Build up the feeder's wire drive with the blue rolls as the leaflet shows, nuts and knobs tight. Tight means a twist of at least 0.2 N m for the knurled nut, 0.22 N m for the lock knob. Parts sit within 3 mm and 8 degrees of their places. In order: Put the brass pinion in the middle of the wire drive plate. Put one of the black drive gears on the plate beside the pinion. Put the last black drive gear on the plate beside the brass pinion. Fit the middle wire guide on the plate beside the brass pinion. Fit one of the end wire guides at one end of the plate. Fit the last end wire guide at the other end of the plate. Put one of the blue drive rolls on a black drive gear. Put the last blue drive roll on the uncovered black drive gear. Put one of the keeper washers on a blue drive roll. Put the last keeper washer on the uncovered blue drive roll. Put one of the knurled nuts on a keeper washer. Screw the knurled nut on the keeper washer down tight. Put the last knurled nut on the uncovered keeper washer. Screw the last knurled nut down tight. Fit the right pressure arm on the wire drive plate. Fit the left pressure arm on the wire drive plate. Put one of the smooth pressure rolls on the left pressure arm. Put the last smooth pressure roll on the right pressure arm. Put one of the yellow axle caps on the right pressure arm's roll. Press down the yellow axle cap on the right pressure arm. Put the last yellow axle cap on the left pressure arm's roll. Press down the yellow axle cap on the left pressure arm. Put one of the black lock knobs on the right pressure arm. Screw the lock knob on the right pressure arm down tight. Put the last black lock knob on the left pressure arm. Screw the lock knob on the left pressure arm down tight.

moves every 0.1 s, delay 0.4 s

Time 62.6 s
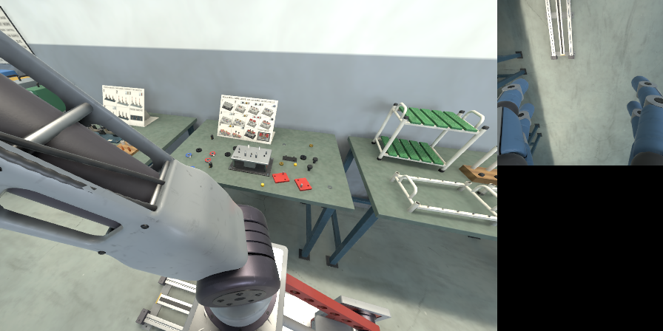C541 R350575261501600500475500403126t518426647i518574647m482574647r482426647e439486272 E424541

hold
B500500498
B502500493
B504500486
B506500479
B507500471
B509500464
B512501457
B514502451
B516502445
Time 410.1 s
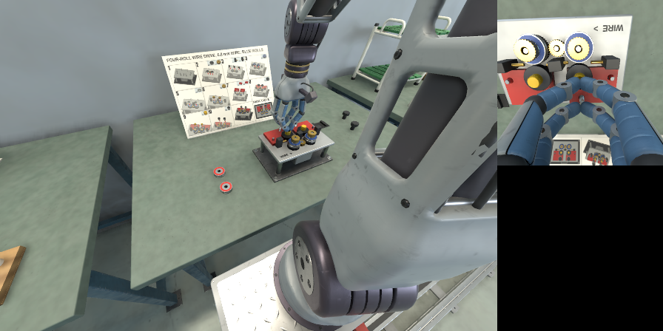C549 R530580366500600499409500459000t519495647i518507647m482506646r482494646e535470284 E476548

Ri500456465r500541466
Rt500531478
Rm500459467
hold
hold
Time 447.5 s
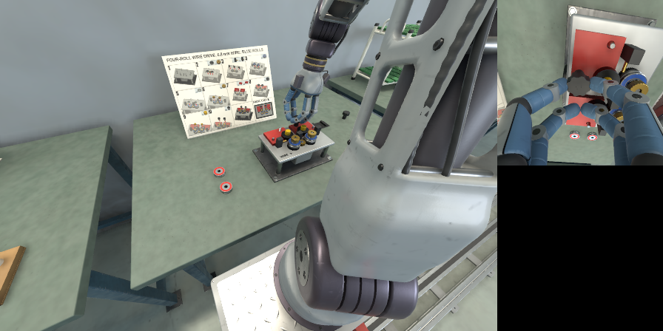C549 R540581375486599491556500417023t518479647i518518647m482508643r482492643e540473298 E476548

Ri499492497
Ri499491497
Rt500506498i499492498
Rt500503499i499496499
Rt500499500i500500501
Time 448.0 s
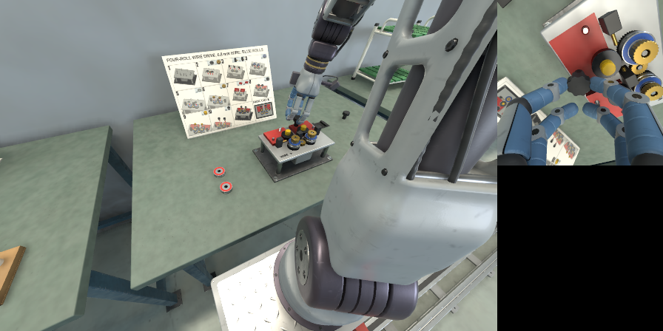C549 R539580377483599501494500400023t519479647i518519647m482511644r482489644e540472295 E476548

Ri500501500m500501500r500499500
R500501500500499500500
R500500500500496500500t500499500i500501500m500502500r500498500
R500498499500491500500t500498500i500502500m500503500r500497500
R500495498500479500500t500494500i500507500m500508501r500492501
R501495496500466500500t500496499i500506499m500511501r500489501
R502496495500454500500t500499499m500510501r500490501
R503497494500446499500m500507501r500493501
R505498495500442499500t500501500m500504501
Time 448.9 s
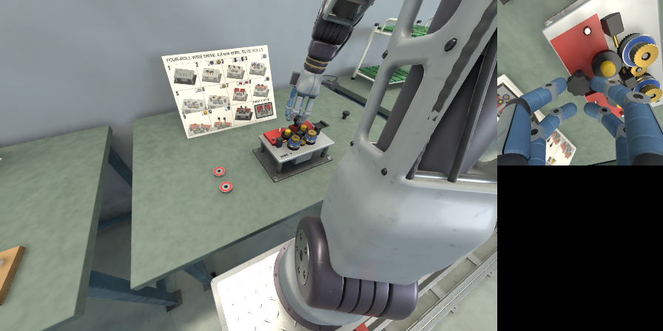C549 R539580377483599500498500400027t519477647i518520648m482512644r482488644e540472295 E476548

R506500495500441499500r500498501
R507500497500440500500
R506500498499440500500
R507500500499441499500i500499500
R507500501500441499500
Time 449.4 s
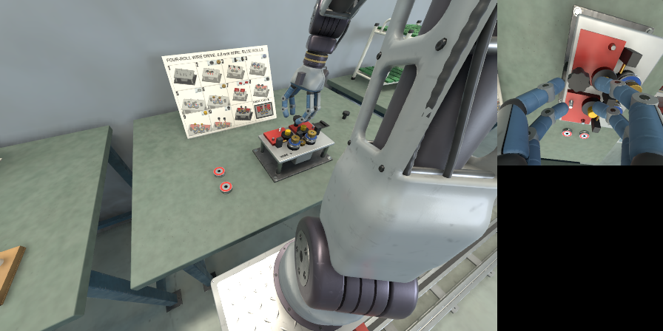C549 R540578374488599489571500430037t519473646i518526647m482525646r482475646e539473298 E476548

R507500502500440500500
R506500504500440500500
R505500505500441499500
R504500506500441499500
R502500507500441499500
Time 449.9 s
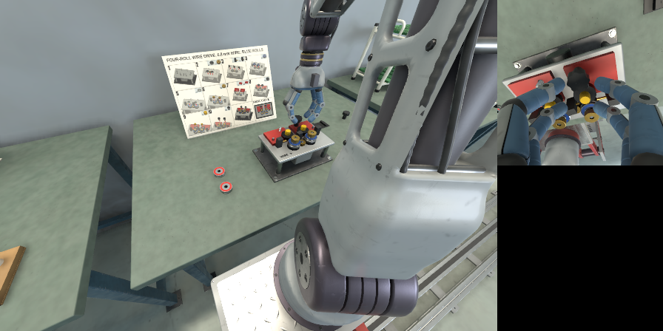C549 R544578374504599484597500525036t519474646i518526647m482526646r482474647e538474299 E476548

R502500507500440500500
R500499507500440500500
R499499507500441500500
R496500507500442499500
R496500506500442499500
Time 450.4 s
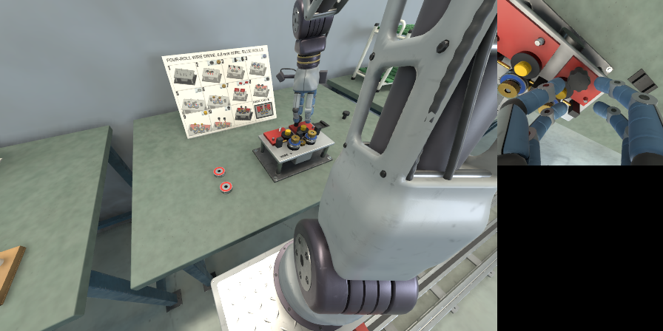C549 R547578376515599493538500592036t519474646i518526647m482526646r482474647e536473296 E476548

R495500504500443500500
R495500503500445500500
R493500502500446500500
R493500501500446499500
R494500500500446499500
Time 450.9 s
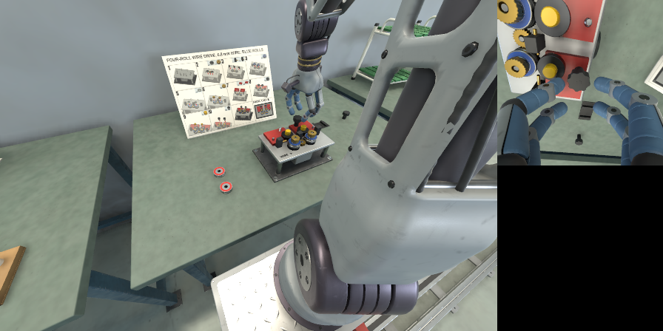C549 R546578380513599511433501575036t519474646i518526647m482526646r482474647e536471291 E476548

R494502499500446500500
R494504498500447500500
R495505497500453500500
R496505497500463500500
R498504498500479500500
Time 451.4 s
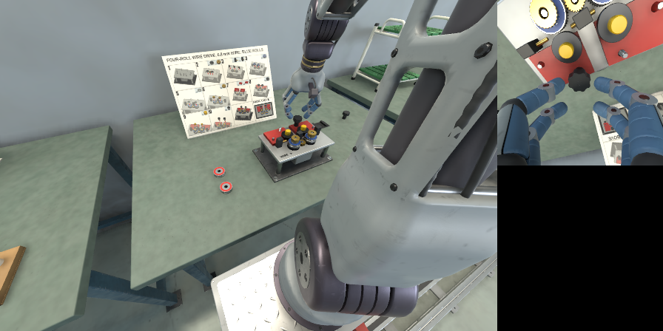C549 R543578382500599516400501499036t519474646i518526647m482526646r482474647e538471289 E476548

R500502499500492500500
hold
hold
hold
Rt500503500i500496500m500497500r500503500
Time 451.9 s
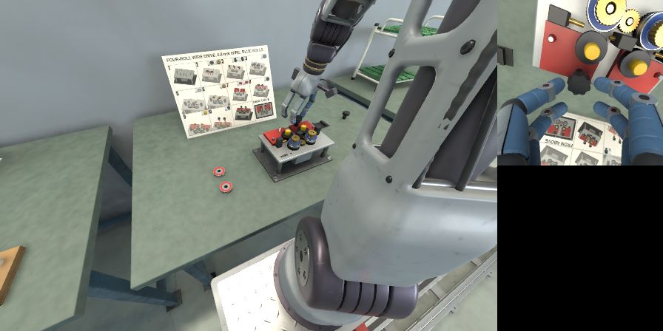C549 R540580380488599512429500429036t519474646i518526647m482526646r482474647e539471291 E476548

Rt500505500i500495500m500496500r500505500
Ri500495500m500496500r500505500
Rt500504500i500495500m500496500r500505500
R500500501500501500500t500505500i500496500m500496500r500504500
R500500501500503500500t500504499i500493498m500494499r500506498
R500501501500509500500t500513495i500480492m500482493r500518493
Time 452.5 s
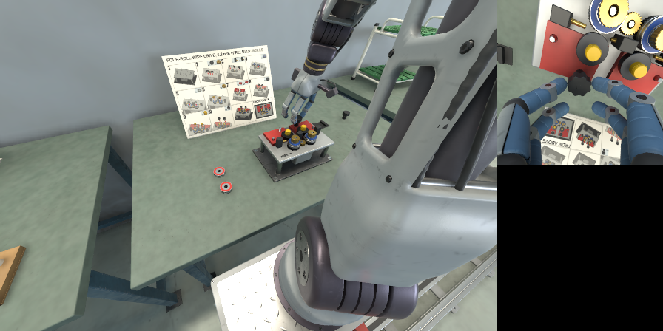C549 R540581380488599512431500427029t519477646i518522647m482523646r482477647e539471291 E476548

R501500501500518500500t500520491i500469485m500473487r500527487
R503500502500531500500t500518492i500473487m500481490r500520490
R504500503500543500500t500520492i500471487m500487494r500513494
R505500503500551500500t500519493i500473489m500489496r500511495
R506500502501554500500t500517494i500476490m500492497r500509497
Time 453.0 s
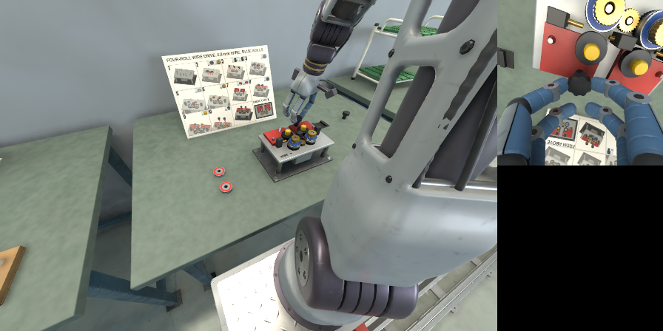C549 R540581380489599512427500431024t519480646i518520647m482514645r482487644e539471291 E476548

R507500501501555501500t500516494i500476491r500508497
R507500500500555501500t500513495i500481493m500496498r500505498
R506500499500556501500t500511496i500483494m500499500r500502499
R506500498500557500500t500510497i500485495m500501501r500501500
R505500496500557500500t499509497i500486495r500499500
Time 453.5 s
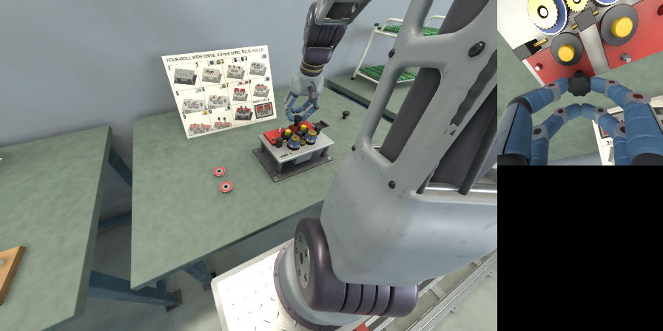C549 R543581381500599516400500496022t519481646i518519646m482506642r482495642e538471290 E476548

R505501495500557500500i500487496m500501500r500499500
R504501494500558500500t500508498i500489497m500502501r500498501
R503500494500558500500r500498501
R501501493500558501500
R500501493500557501500i500490497m500502501
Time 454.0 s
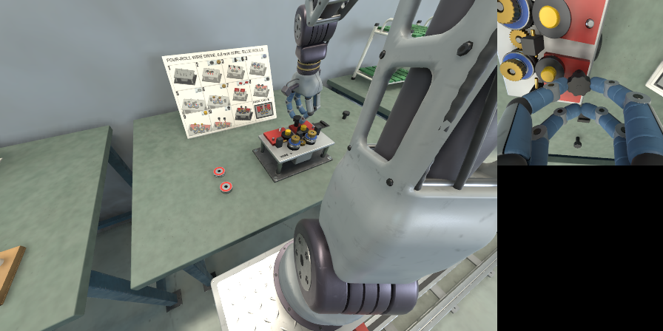C549 R546581380513599510440500580023t519480647i518519647m482508643r482494643e536471292 E476548

R499501494500550500500t500507498i500491498m500503501r500498501
R499501495499541500500t500506498i500492498r500497501
R499501497500525500500i500493498m500503501r500497501
R500501498500511500500r500497501
Rt500507498i500492497m500500499r500499500
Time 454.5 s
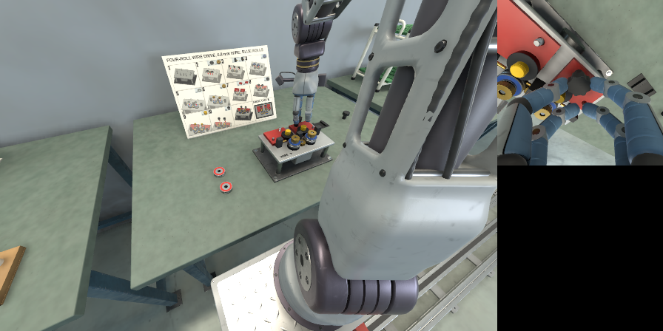C549 R547581376515599495534500594024t519479647i518519647m482510644r482491644e536473297 E476548

Rt500508497i500490496m500498498r500502499
Rt500509497i500488496m500496498r500504498
R501501500499501500500t500516494i500479492m500489495r500512495
R500500500500504500500t500526488i500465482m500475487r500525486
R500500499500507500500t500535481i500454470m500467478r500533477
R500500499500511500500t500535480m500470479
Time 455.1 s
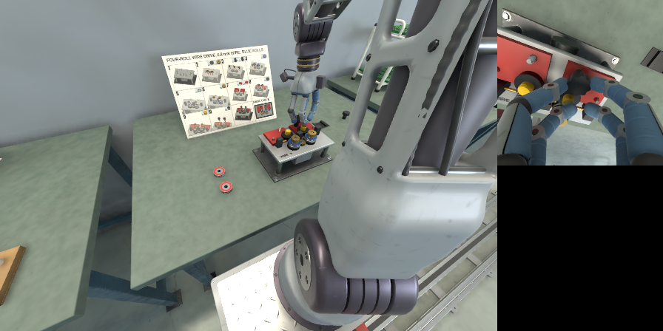C549 R546581375512599489567500574024t519479647i518519647m482513644r482488645e537473299 E476548

R499500499500515500500t500533483i500457474m500473483r500527482
R499500499500518500500t500535480i500454469m500470479r500530478
R499500498500519500500
R499500499500520500500
R498500499500521500500t500535481
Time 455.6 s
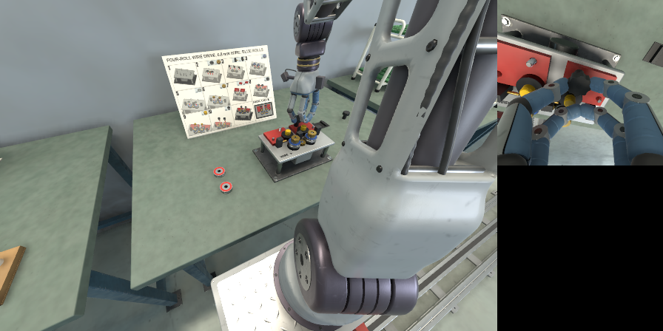C549 R546581375511599488573500568021t518481646i518518646m482505641r482496641e537474299 E476548

R498500499500521501500
R499500499500521501500
R499500499500520500500
R498500499500519500500
R499500499500517500500
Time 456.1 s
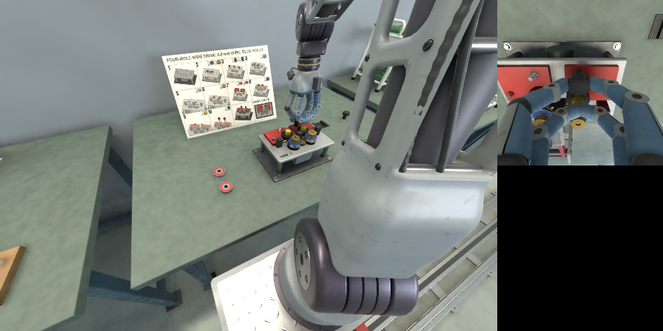C549 R545581374507599485591500541021t518481646i518518646m482505641r482496641e537474300 E476548

R499500499500514500500
R499500500500510500500
R500500500500506500500
hold
Ri499454470
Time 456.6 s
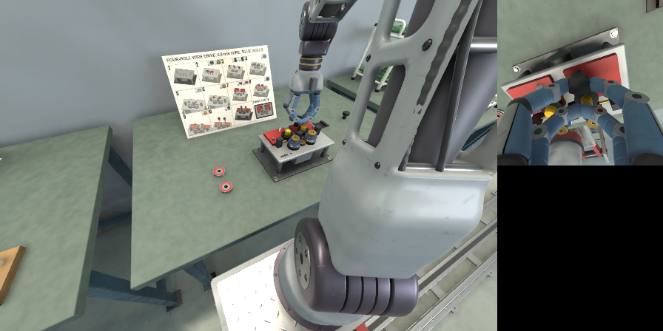C549 R543581374501599484600500509021t518481646i518518646m482505641r482496641e538474301 E476548

hold
Ri499454470
Ri499454470
R500500500500502500500i499454470
R500500500500505500500i498454470
R500500500500509500500i498454470
R499500500500512500500i498454470
R499500500500513500500t502535480i498455470
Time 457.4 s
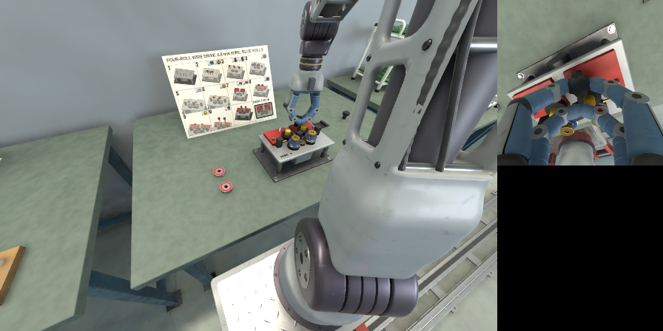C549 R543581374500599484600500500021t517481646i518518646m482505641r482496641e538474301 E476548

R499500500500514500500i498454470
R499500500500512500500i498454470
R500500500500509500500i498454470
Ri498454470
Ri498455470
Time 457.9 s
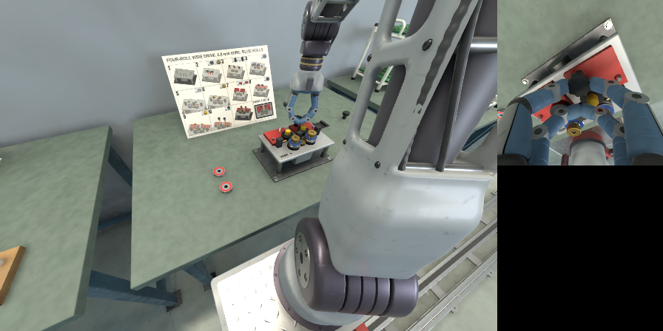C549 R542581374498599484599500486021t517481646i518518646m482505641r482496641e538474301 E476548

Ri497455470
Ri497455470
Ri497455470
R500500500500502500500i497455470
R501500500500503500500i497455470
R501500500500504500500i497454470
R500500500500506500500i497455470
R500500500500507500500i497455470
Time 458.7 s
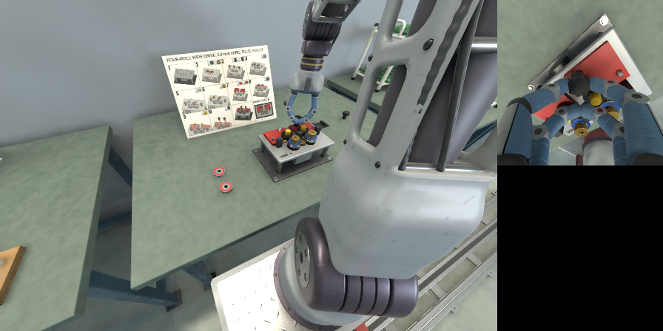C549 R542581374496599484597500475021t518481646i518517646m482505641r482496641e539474301 E476548

R500500500500508500500i497455470
R500500500500507500500i497455470
Ri497455470
Ri497455470
Ri497455470
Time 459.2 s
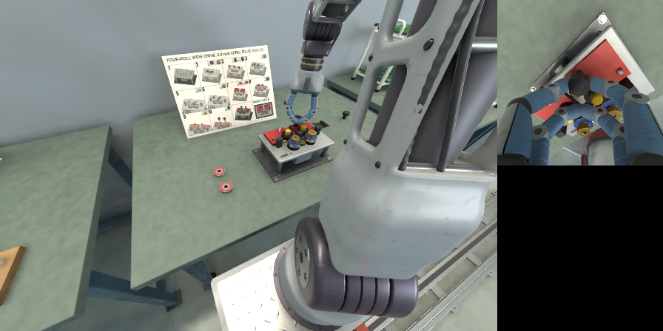C549 R542581374495599484595500469021t518481646i518517646m482505641r482496641e539474301 E476548

Ri496455470
Ri496455470
R501500500500502500500i496455470
R501500500500503500500i496455470
R500500500500505500500i496455470
R500500500500507500500i496455470
R500500500500508500500i496455470
R500500501500507500500i496455470
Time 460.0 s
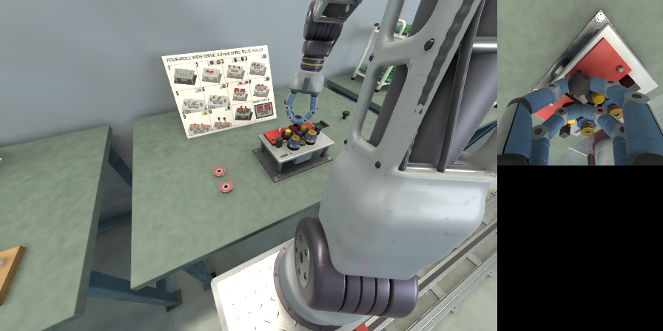C549 R542581374494599485593500464021t518481646i518517646m482505641r482496641e539474300 E476548

R500500501500505500500i496455470
Ri496455470
Ri496455470
R501500500500502500500i496455470
Ri496455470
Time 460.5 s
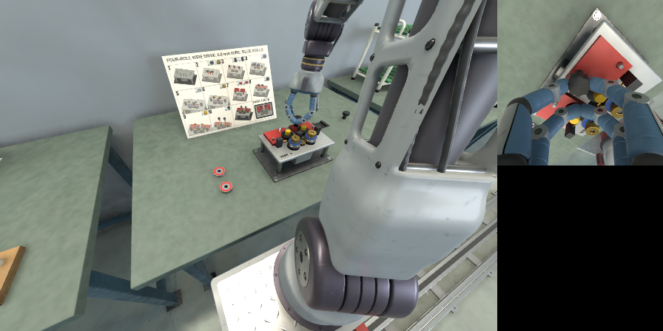C549 R541581374493599485590500456021t518481646i518517646m482505641r482496641e539474300 E476548

Rt501523490i497470485m500481489r500520488
Rt500504499i499494499m500496499r500504499
Rt500499500i500500501m500500501r500500501
Ri500501500m500500499r500500499
R500500500t501501499m500500499r500500499
Rt501501499i500501499m500500499r500500499
Rt500498500i500504500m500503500r500497500
Rt501493500i500509500m500513503r500487503
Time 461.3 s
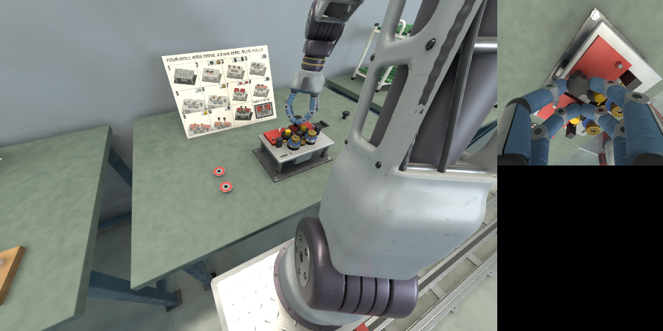C549 R541581374492599485589500455025t517478647i518518647m482507643r482494643e539474300 E476548

Rt501491499m500516503r500483503
Rt501495500i500505500m500515503r500484503
Rt500500501m500510502r500490502
Rt500503500r500494501
Rm500503501
hold
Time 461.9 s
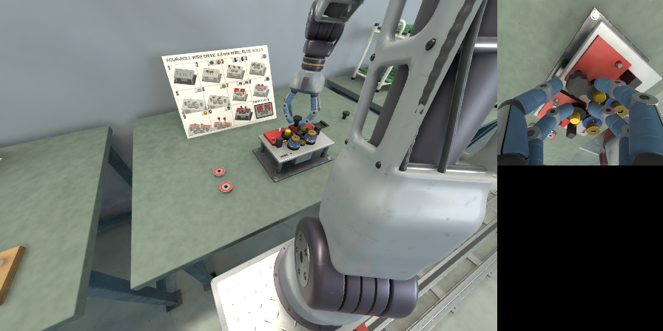C549 R541581374492599485589500454039t518471646i518526647m482517644r482483644e539474300 E476548

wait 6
R500499500
hold
R500495500
R500489500
R503484502500499500500
R511483508500497500500
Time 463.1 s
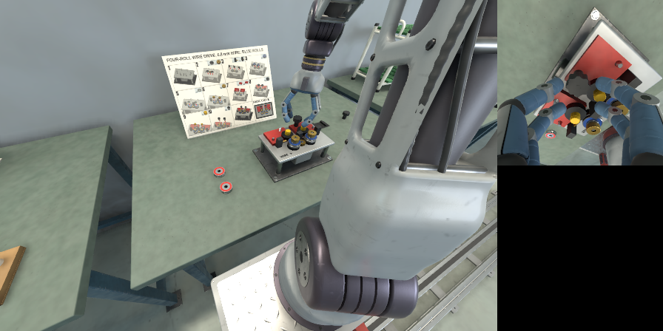C549 R541581374492599485589500454039t518472646i518528647m482527646r482472646e539474300 E476548

R523485516501489500500
R537491526504476501500
R548497533505462501500
R554503537506453500500
R556506539505448499500
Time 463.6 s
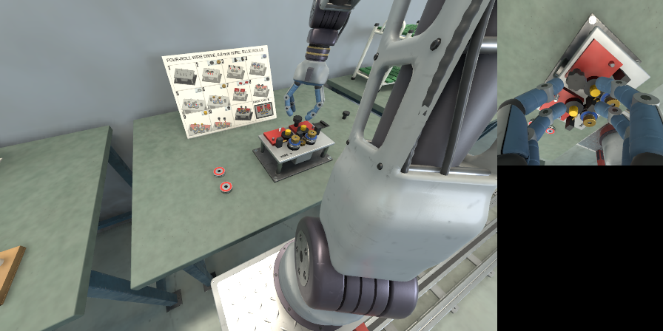C549 R544574376493599485590500457039t518472646i518528647m482527646r482472646e539473299 E476548

R557509539505446498500
R556512539504445498500
R555513538503446497500
R555516539501446496500
R555517539501446495500
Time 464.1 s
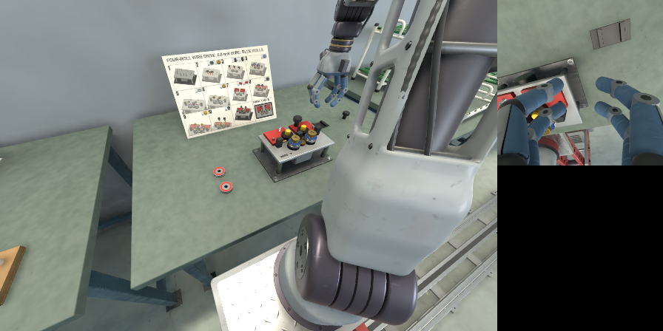C549 R569574393500600491596503527039t518472646i518528647m482527646r482472646e547479311 E476548

R555519539500447494500
R553521537499448493500
R549524535498455493500
R541524529499468495500
R530523522499482497500
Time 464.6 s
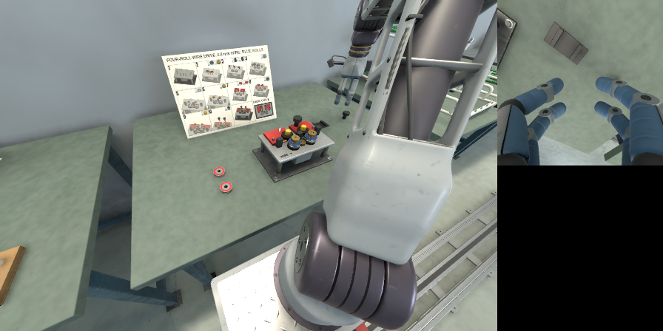C549 R597582413509600498535498594039t518472646i518528647m482527646r482472646e558490327 E476548

R517520512500492498500
R507516506
R502508501
hold
hold
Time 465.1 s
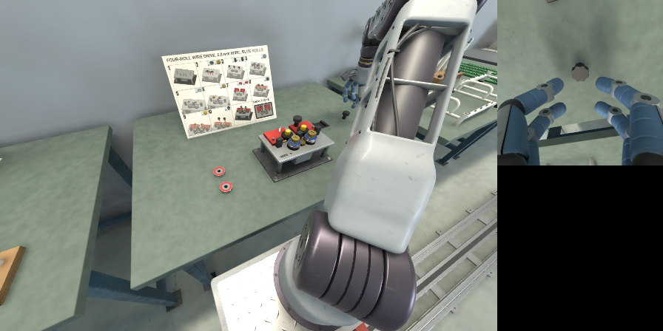C549 R618593427516599503478501598039t518472646i518528647m482527646r482472646e569507341 E476548

hold
R500501499
R500503499500499500500
R500506499
R499509499
R499511499
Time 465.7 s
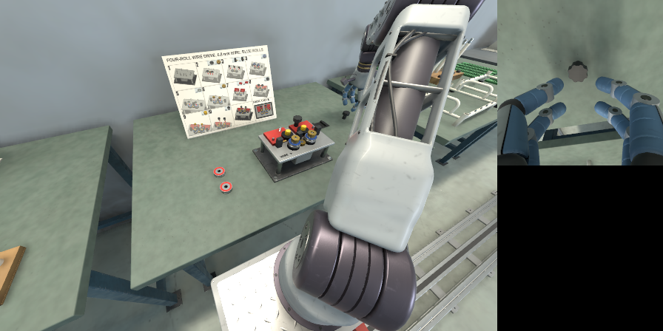C549 R619596428516599504477500597039t518472646i518528647m482527646r482472646e571509342 E476548

R500512500
R500511500
R500509500
R500506500
R500505500
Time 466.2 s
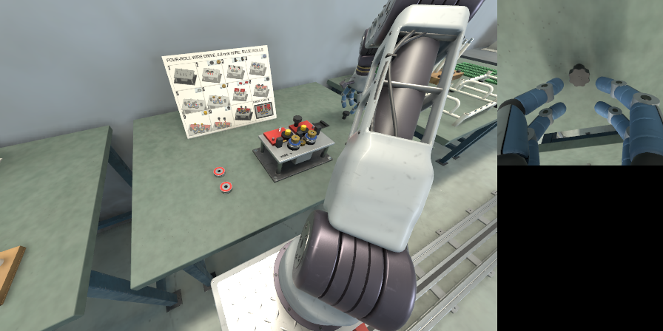C549 R619599427516599504477500597039t518472646i518528647m482527646r482472646e571509343 E476548

hold
hold
hold
Rt500501500i500498500m500499500r500501500
Rt500504500i500495500m500495500r500504500
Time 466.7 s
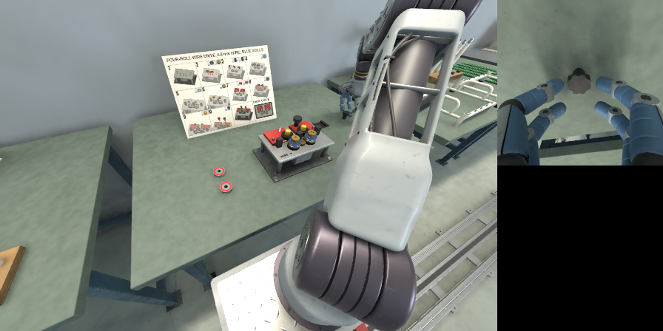C549 R619603427516599504476500597039t518472646i518528647m482527646r482472646e571511344 E476548

Rt500508500i500492500m500492500r500508500
Rt500509500i500495500m500495500r500506500
Rt500504500i500495500m500495500r500504500
Rt500499500i500499500m500496500r500504500
Rt500511496i500482493m500483494r500516494
Rt500524490i500467484m500469484r500531485
Rt500530485i500460477m500465478r500535479
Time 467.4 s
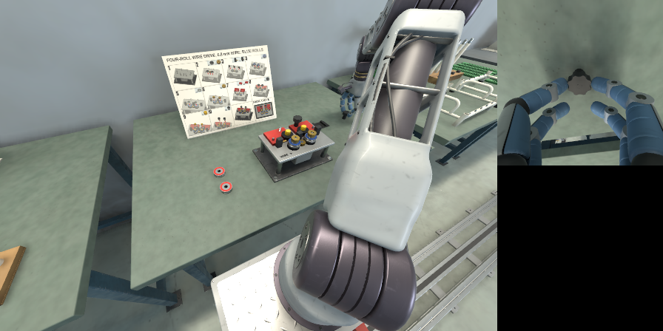C549 R619604427516599504477500597026t518479646i518522647m482521646r482478646e571511344 E476548

Rt500526487i500464481m500480488r500521488
Rt500524490i500467484m500483492r500517492
Rt500520491i500470487m500487494r500513494
Rt500519493i500473489m500489496r500511496
Rt500516494i500475490m500491496r500508496
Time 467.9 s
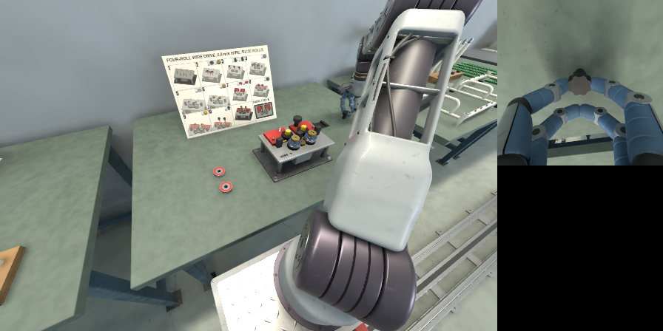C549 R619604427516599504477500597022t518481646i518519646m482505641r482494641e571511344 E476548

R500499500t500514495i500478492m500494498r500506498
R500498500t500512495i500481493m500496498r500503498
R500496500t500511497i500484495m500499500r500501500
R499491499t500509497i500486495m500501500r500499500
R497484498500499500500i500487496m500502501r500498501
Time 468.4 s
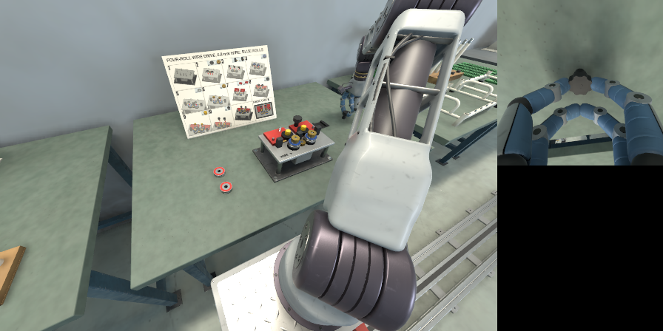C549 R619604427516599504477500597022t518482646i518520646m482505642r482494642e571511344 E476548

R488474493499495501500t500508497i500489497m500503501r500497501
R476466487498488501500t500507497i500490497m500503501r500497501
R463463478497476502500t500506498i500491497m500503501r500497501
R454464473496464503500
R448467470495457504500t500509497i500487496m500498499r500502499
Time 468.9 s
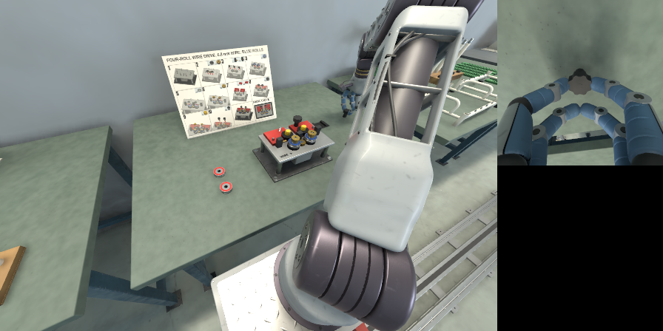C549 R618601427516599504476500597023t518481647i518520646m482507643r482492643e571509342 E476548

R446470468495455504500t500510496i500486495m500496498r500504498
R444474467497454504500
R443477467498454503500
R442479467499454503500t500510497i500484495m500498500r500502500
R442481466499454503500
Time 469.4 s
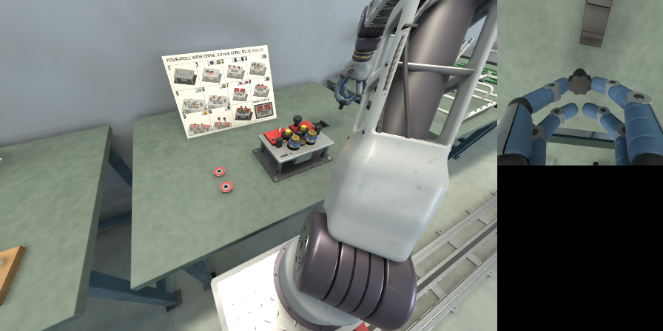C549 R600583416511599505436503577023t518481647i518520647m482510644r482489644e560492329 E476548

R442483466500454503500
R441486466501454503500i500486495m500499500r500501500
R440488465502454503500t500509497i500488496m500501500r500499500
R440491465503455503500t500507498i500490497m500503501r500497501
R440496466504456503500t500506498i500492497m500505501r500495501
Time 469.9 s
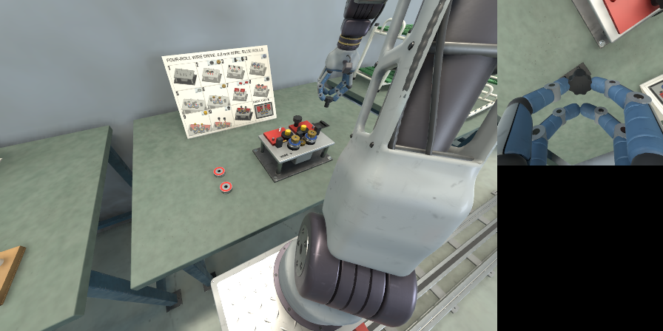C549 R574573401502600507401501516023t518481646i518520647m482507643r482492642e548478309 E476548

R442501467505460502500
R449510470504470502500i500492498m500503501r500497501
R459517476502482502500t500509497i500488496m500498499r500502499
R475521486501492501500t500511496i500484495m500493498r500507498
R489518494500497501500t500512496i500483494m500493497
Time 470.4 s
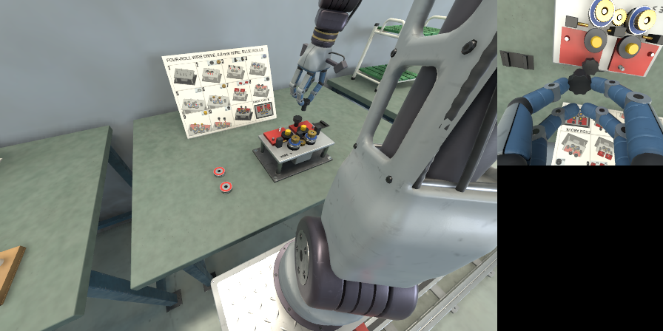C549 R544566384492599508419498441023t518480647i518520647m482508643r482491643e538471289 E476548

R498512499t500511496
Rt500510497i500486496m500499500r500501500
Rt500508497i500488496m500502501r500498501
Rt500507498i500490497m500503502r500497502
Rt500506498i500491497m500504501r500495501
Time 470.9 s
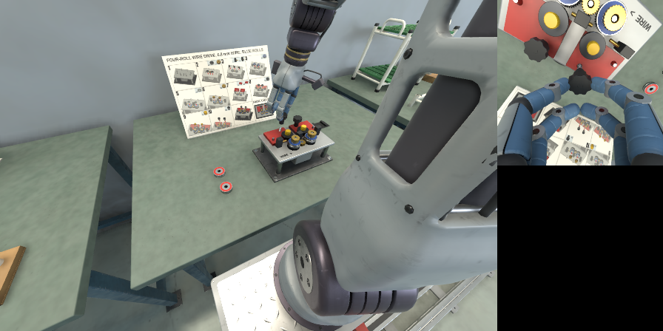C549 R524574372486599509447501415023t518481647i518520647m482507643r482493643e536469282 E476548

Rt500505499i500493498m500505502r500495502
R500501501t500504498i500494498m500505501r500495501
R500501502t500505498i500492498m500502501r500498501
R500502502t500506498
R500503500500496500500t500509497i500488496m500495498r500505498
R499506499500489500500t500511496i500484494m500492496r500509496
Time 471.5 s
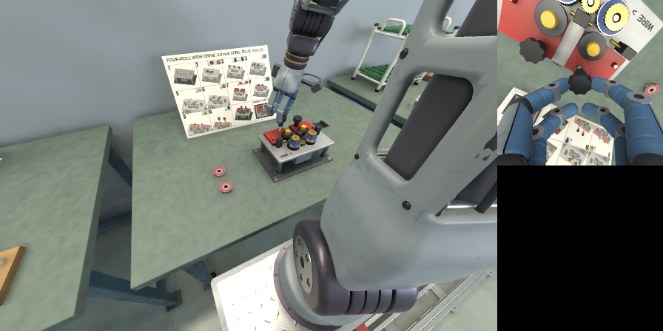C549 R524575372486599509447500415024t518481647i518520647m482511644r482488644e536470283 E476548

R499507498500483499500m500493497r500507497
R499508498500481499500t500510497i500485495m500497499r500503499
R499507498500485500500t500509497i500486496m500500501r500500501
R499506499i500487496m500501501r500499501
R500503500500500500500t500508497i500488496r500499500
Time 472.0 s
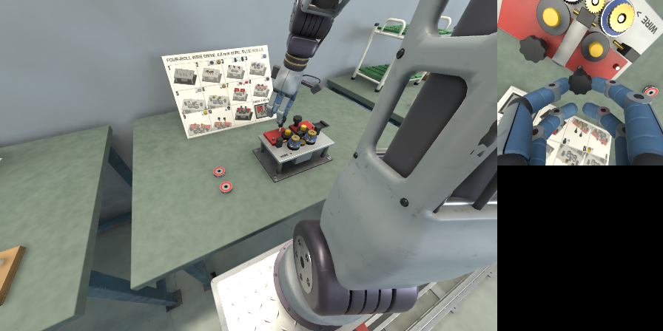C549 R524576373485599508453500412023t518481646i518520647m482509643r482490643e536470284 E476548

R500501501500504500500t500507498i500490497m500503501r500497501
R501501502500512500500t500506498i500491497m500504501r500496501
R501501503501524500500i500491498
R502501504501537500500
R504500505500548501500t500508497i500488496m500498499r500502499
